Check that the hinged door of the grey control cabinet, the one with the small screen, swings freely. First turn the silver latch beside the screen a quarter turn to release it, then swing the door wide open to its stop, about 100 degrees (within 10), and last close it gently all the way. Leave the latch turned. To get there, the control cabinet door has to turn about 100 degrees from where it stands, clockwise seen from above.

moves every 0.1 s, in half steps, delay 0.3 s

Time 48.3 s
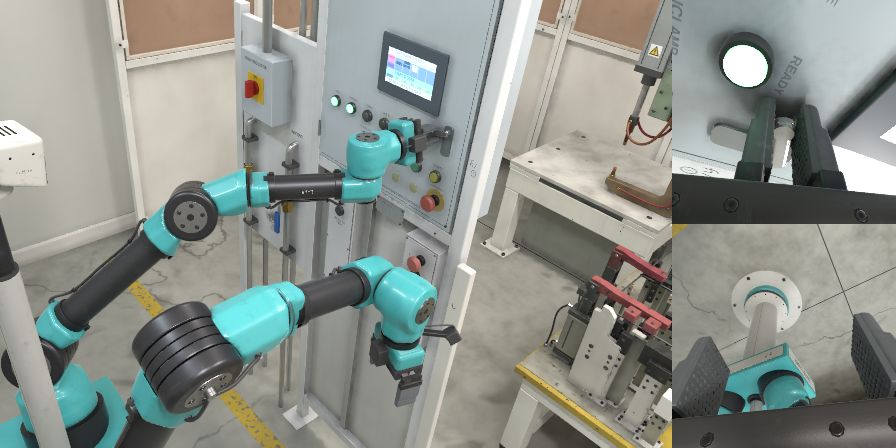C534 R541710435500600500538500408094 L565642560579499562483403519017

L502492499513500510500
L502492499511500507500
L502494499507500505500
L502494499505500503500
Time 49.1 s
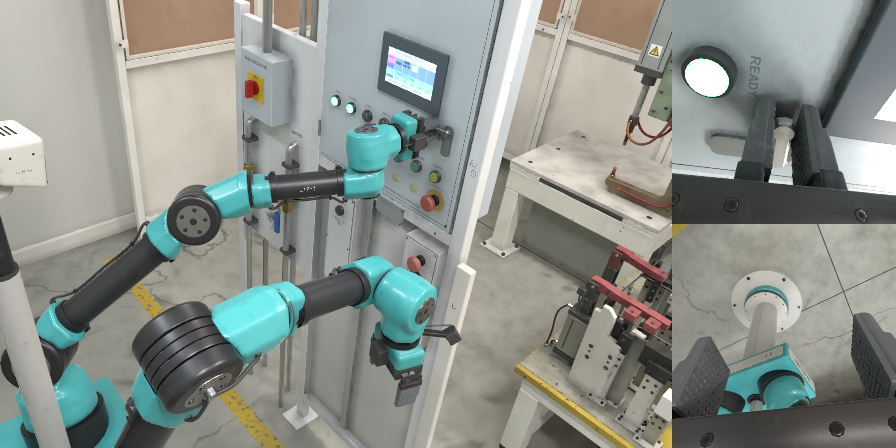C534 R541710435500600500538500408094 L565639560579500562500400500017

hold
L500498497
L499498496500502500500
L498498494
L496498493497502500500
L494498492497504500500
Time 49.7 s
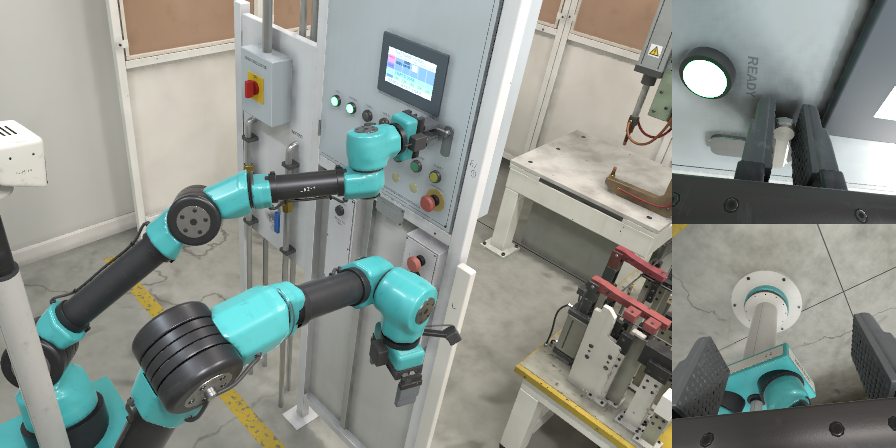C534 R541710435500600500538500408094 L565639560579500562500400500017

L492498491
L492498491498504501500
L492498491497504503500
L492500491
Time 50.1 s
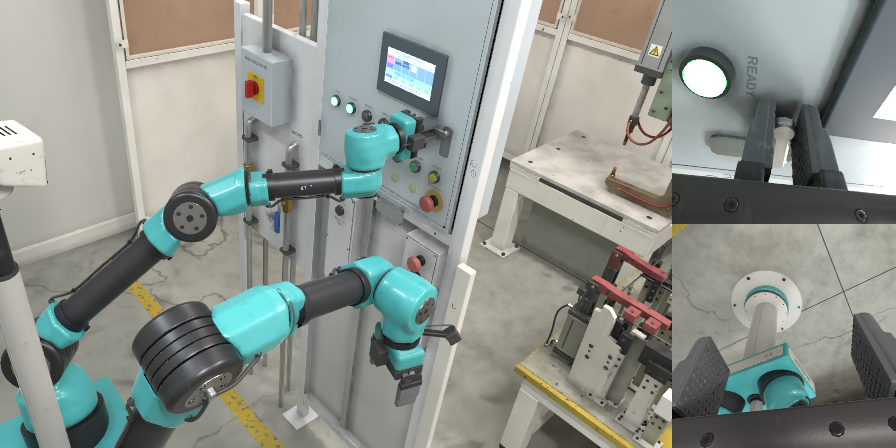C534 R541710435500600500538500408094 L564639559580501561501400500017

L491500489497502500500
L492500491497504503500
L492500491497504503500
L492500491
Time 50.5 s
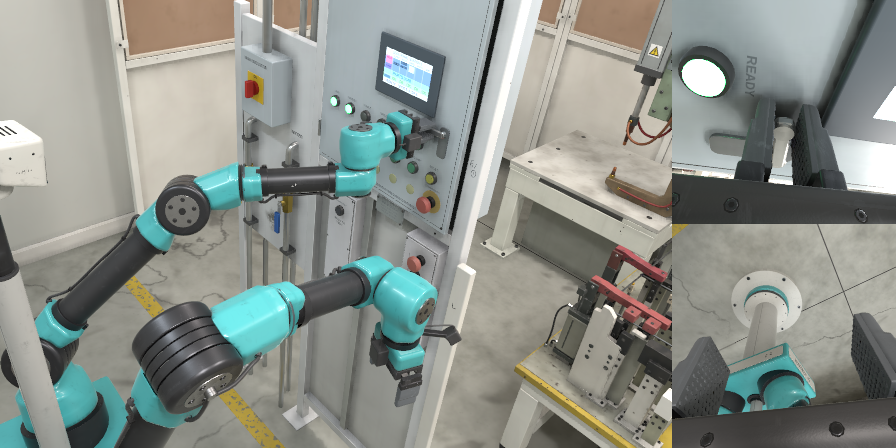C534 R541710435500600500538500408094 L562639558581502559502400501017

L492500491497504503500
L492500491
L489500491497504503500
L491500492
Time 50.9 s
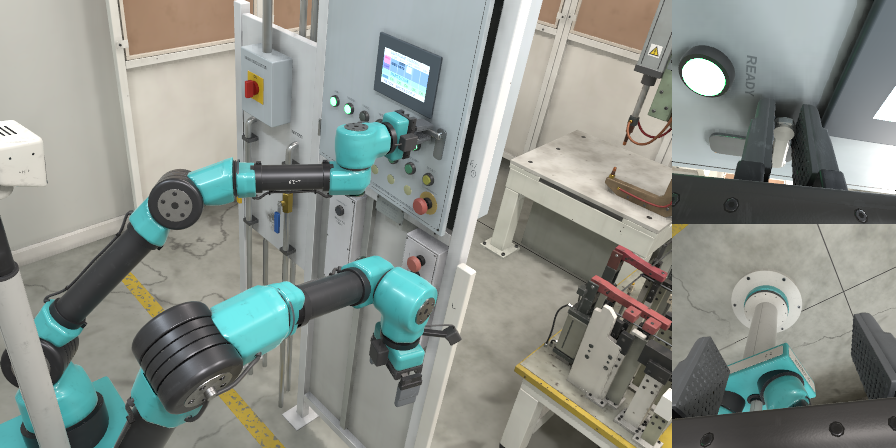C534 R541710435500600500538500408094 L560639556582503557503400501017

L492500491497502503500
L492500491497504503500
L489502491
L491502492497502503500
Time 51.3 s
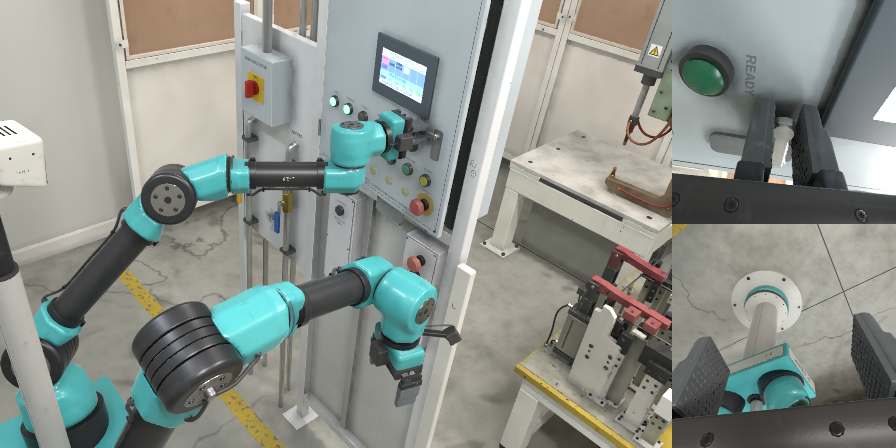C534 R541710435500600500538500408094 L558638555584505555504400502017

L491502492497504503500
L492502491497504503500
L491502492
L491502492497502503500
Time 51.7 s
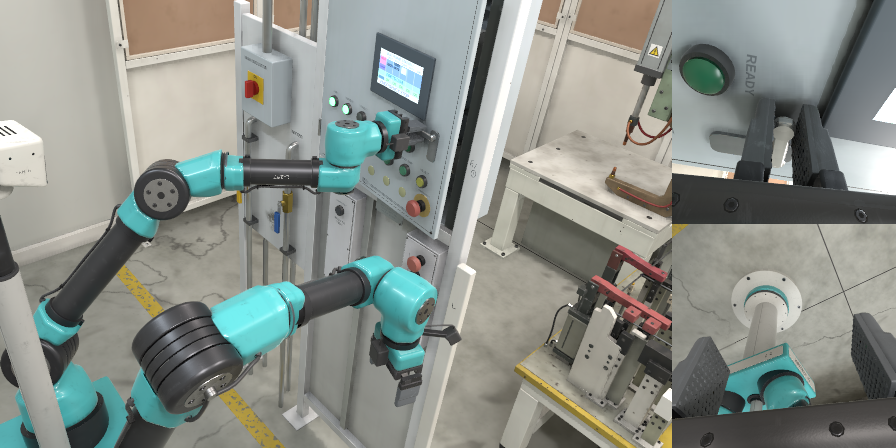C534 R541710435500600500538500408094 L557638553585506553505400503017

L491502492497504503500
L491502492497504503500
L491502492497504503500
L492502494498504504500
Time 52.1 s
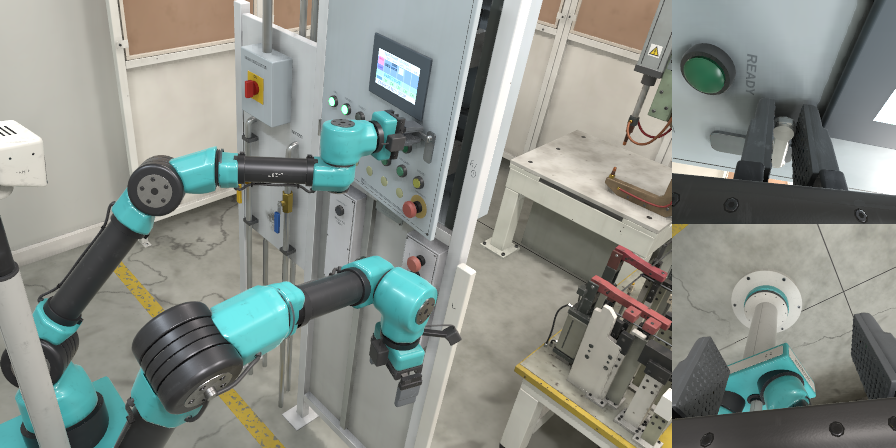C534 R541710435500600500538500408094 L554638552586507551506400504017

L492502494
L494502492497502503500
L495502494497502503500
L496502495
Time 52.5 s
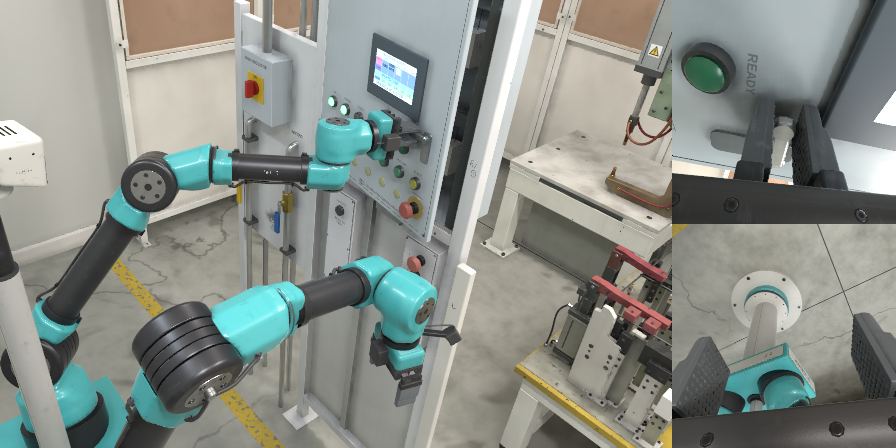C534 R541710435500600500538500408094 L552638551587509548508400504017

hold
hold
L497502497498502501500
L493502495
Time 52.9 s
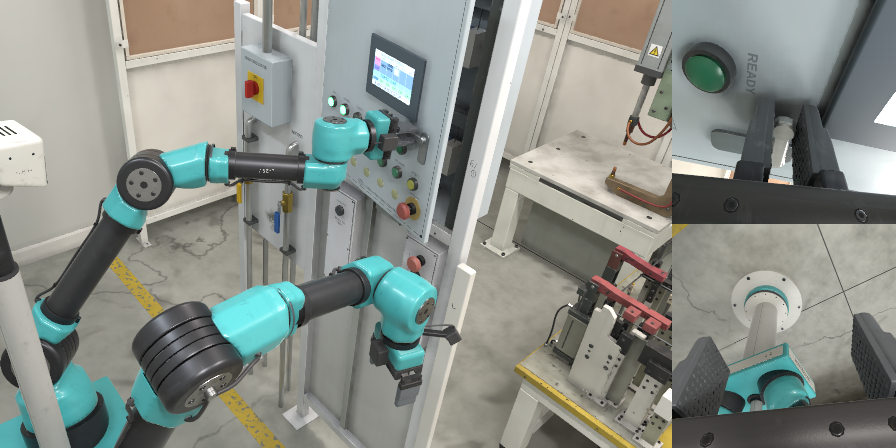C534 R541710435500600500538500408094 L551638550588510547509400505017

L488502492498504504500
L485502489498506504500
L481502487497506505500
L478502487497508505500
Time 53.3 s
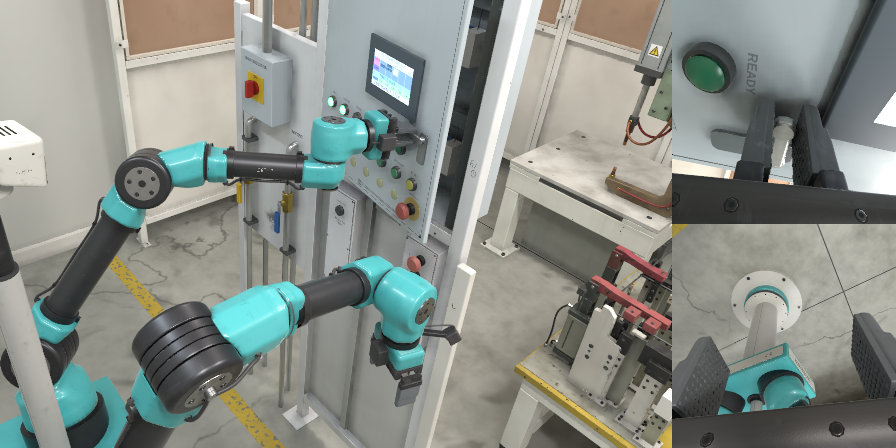C534 R541710435500600500538500408094 L550638550588510547509401505017

L474502485497508505500
L473502483497508505500
L472502485497510505500
L472502485497510505500
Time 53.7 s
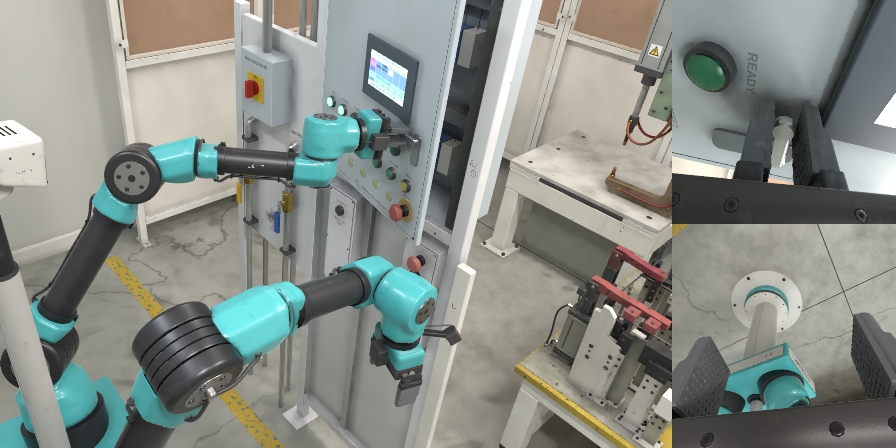C534 R541710435500600500538500408094 L547638547590513542512401506018

L473504486498508504500
L473504486498508504500
L471504487498510504500
L471504487498510504500
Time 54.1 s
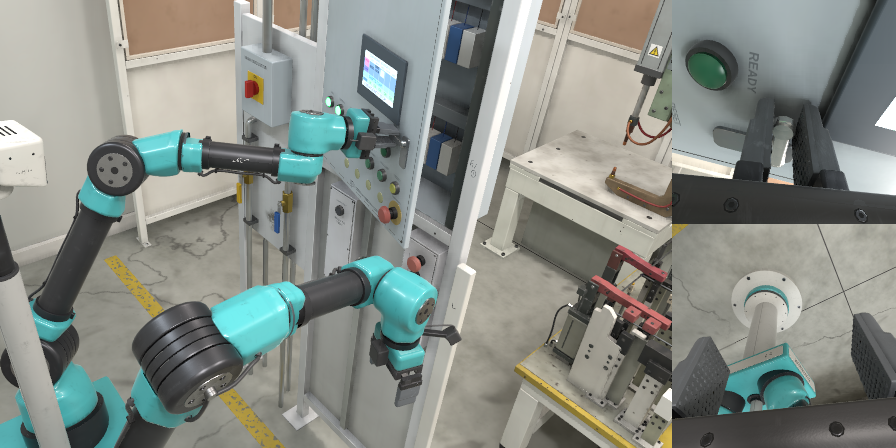C534 R541710435500600500538500408094 L540638544592516536515401506018

L473504489498508504500
L473502489498508504500
L473502489498508504500
L471502490500508503500
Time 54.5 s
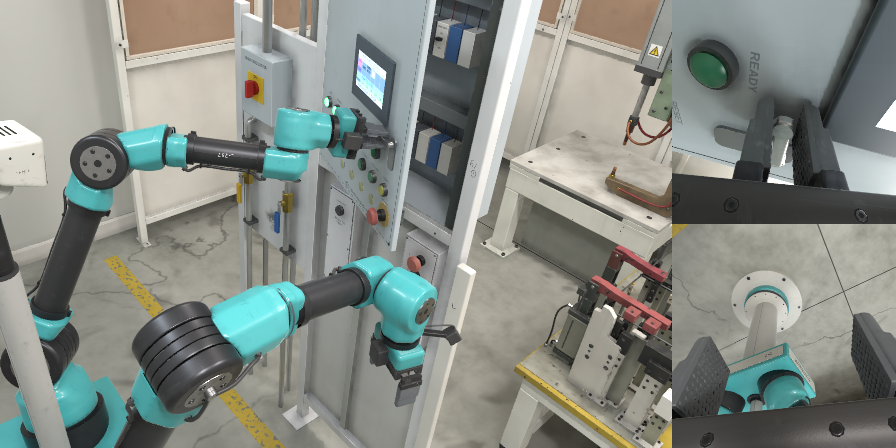C534 R541710435500600500538500408094 L533639542594518528517402506018

L474502491500508503500
L475502492500506503500
L475502492498506501500
L475502492498508501500
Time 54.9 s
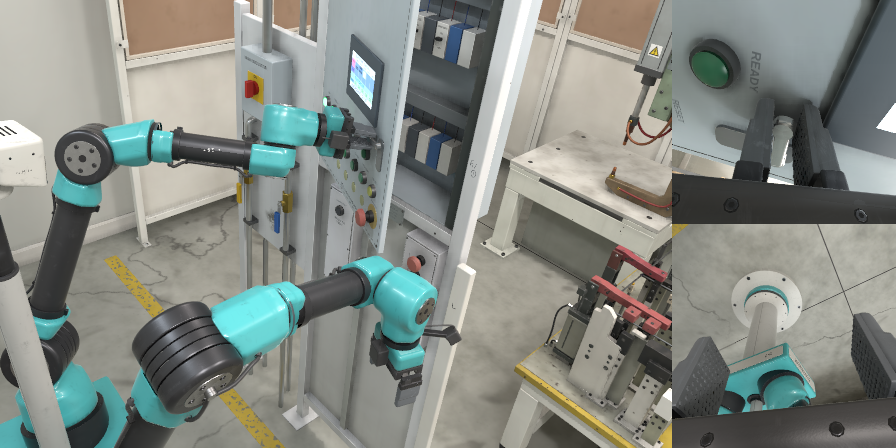C534 R541710435500600500538500408094 L528639540595520523519402505018

L478502495500506503500
L478502495500506503500
L478500495498506501500
L479500497498504501500
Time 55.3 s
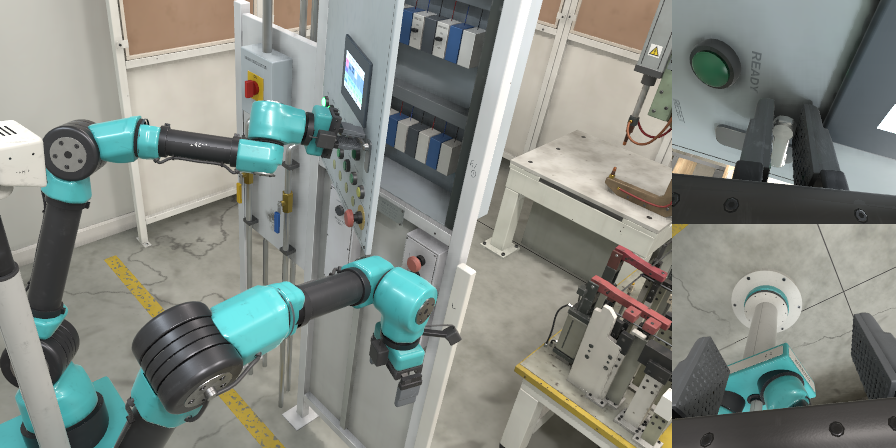C534 R541710435500600500538500408094 L522639538596520517520402504018

L482500497498504501500
L481500495498504501500
L482500497501504502500
L482500497501504502500
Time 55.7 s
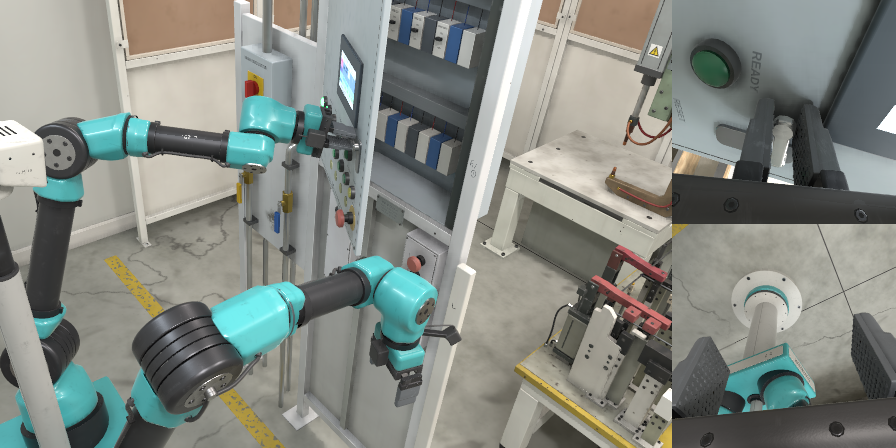C534 R541710435500600500538500408094 L517639537597521512521402504018

L483500498498504501500
L483500498498504501500
L483500498498504501500
L483500498501504502500
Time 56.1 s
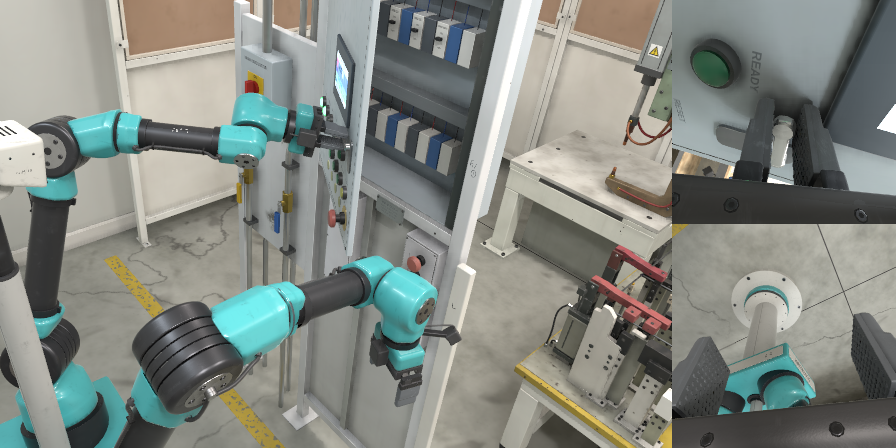C534 R541710435500600500538500408094 L514639537597521509521402502018

L482500500501504502500
L480502498
L480502498498504501500
L482502500498504501500
